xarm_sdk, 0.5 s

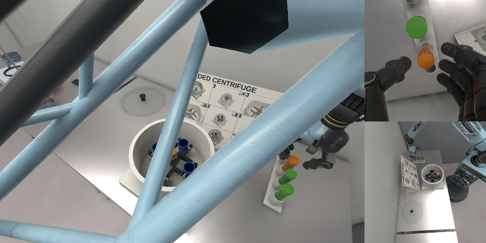R 333 -725 139, 0 0 -100, 86 51 0, 46, tips 0 -36 176, 30 34 178, 0 34 178, -30 34 178. Camera 111 -277 640, 66 -13 -74, -18 -98 1
arm.set_servo_cartesian([332.7, -725.3, 138.7, -179.9, -0.3, 120.5])
arm.set_gripper_position(257)
arm.move_thumb(0.0, -35.7, 176.3)
arm.move_index(30.3, 33.6, 178.0)
arm.move_middle(0.0, 33.6, 177.9)
arm.move_ring(-30.3, 33.6, 178.1)

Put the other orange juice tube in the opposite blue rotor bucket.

arm.set_servo_cartesian([331.4, -726.0, 115.9, -179.8, -0.1, 120.4])
arm.move_thumb(0.0, -35.9, 176.3)
arm.move_index(30.3, 33.7, 177.9)
arm.move_middle(0.0, 33.8, 177.9)
arm.move_ring(-30.3, 33.7, 178.0)
